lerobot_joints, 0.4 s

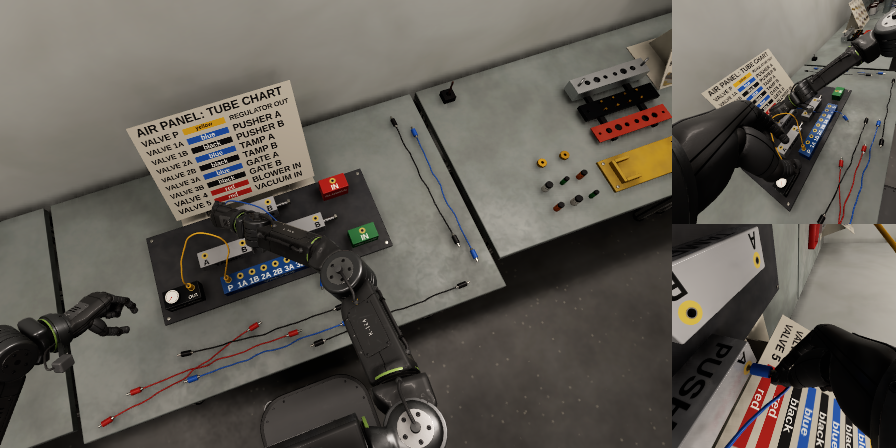R joints 74 5 -110 45 44 -8 -9, 719 16 107, 74 -13 -66, 18 98 0, 0, tips 13 34 106, 14 46 106, 6 37 63, -8 34 56, -18 33 50. L joints 75 76 -58 117 112 -67 13, 433 219 379, -24 -35 -91, -82 57 0, 14, tips 12 -21 105, 13 -58 105, 5 -37 62, -8 -34 55, -18 -33 50. Torso joints 849. Base. Camera 186 -123 1220, 33 -11 -94, -34 -94 -1
{"right_j1.pos": 73.6, "right_j2.pos": 5.3, "right_j3.pos": -109.9, "right_j4.pos": 44.8, "right_j5.pos": 43.8, "right_j6.pos": -7.7, "right_j7.pos": -9.4, "right_grip.pos": 0, "right_thumb_x.pos": 12.5, "right_thumb_y.pos": 34.3, "right_thumb_z.pos": 105.8, "right_index_x.pos": 13.6, "right_index_y.pos": 46.2, "right_index_z.pos": 106.2, "right_middle_x.pos": 5.6, "right_middle_y.pos": 36.7, "right_middle_z.pos": 62.7, "right_ring_x.pos": -8.2, "right_ring_y.pos": 33.7, "right_ring_z.pos": 55.9, "right_little_x.pos": -18.1, "right_little_y.pos": 32.7, "right_little_z.pos": 50.5, "left_j1.pos": 75.2, "left_j2.pos": 76.1, "left_j3.pos": -58.4, "left_j4.pos": 117.1, "left_j5.pos": 111.8, "left_j6.pos": -66.6, "left_j7.pos": 13.3, "left_grip.pos": 17, "left_thumb_x.pos": 12.3, "left_thumb_y.pos": -20.5, "left_thumb_z.pos": 104.5, "left_index_x.pos": 12.6, "left_index_y.pos": -57.6, "left_index_z.pos": 105.4, "left_middle_x.pos": 5.4, "left_middle_y.pos": -36.5, "left_middle_z.pos": 62.0, "left_ring_x.pos": -8.3, "left_ring_y.pos": -33.8, "left_ring_z.pos": 55.5, "left_little_x.pos": -18.4, "left_little_y.pos": -32.6, "left_little_z.pos": 50.2, "t1.pos": 848.7, "forward.pos": 0.0, "left.pos": 0.0, "turn_left.pos": 0.0}

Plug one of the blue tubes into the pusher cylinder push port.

{"right_j1.pos": 73.0, "right_j2.pos": 4.5, "right_j3.pos": -111.0, "right_j4.pos": 42.9, "right_j5.pos": 44.6, "right_j6.pos": -6.2, "right_j7.pos": -9.6, "right_grip.pos": 0, "right_thumb_x.pos": 15.4, "right_thumb_y.pos": 60.4, "right_thumb_z.pos": 94.9, "right_index_x.pos": 18.5, "right_index_y.pos": 21.9, "right_index_z.pos": 95.2, "right_middle_x.pos": 5.6, "right_middle_y.pos": 37.0, "right_middle_z.pos": 59.7, "right_ring_x.pos": -8.2, "right_ring_y.pos": 33.7, "right_ring_z.pos": 53.9, "right_little_x.pos": -17.1, "right_little_y.pos": 32.7, "right_little_z.pos": 48.5, "left_j1.pos": 75.2, "left_j2.pos": 75.9, "left_j3.pos": -58.5, "left_j4.pos": 116.9, "left_j5.pos": 111.8, "left_j6.pos": -66.6, "left_j7.pos": 13.2, "left_grip.pos": 17, "left_thumb_x.pos": 12.4, "left_thumb_y.pos": -20.3, "left_thumb_z.pos": 104.6, "left_index_x.pos": 12.4, "left_index_y.pos": -57.9, "left_index_z.pos": 105.4, "left_middle_x.pos": 5.4, "left_middle_y.pos": -36.5, "left_middle_z.pos": 62.1, "left_ring_x.pos": -8.3, "left_ring_y.pos": -33.8, "left_ring_z.pos": 55.6, "left_little_x.pos": -18.2, "left_little_y.pos": -32.6, "left_little_z.pos": 50.3, "t1.pos": 848.5, "forward.pos": 0.0, "left.pos": 0.0, "turn_left.pos": 0.0}
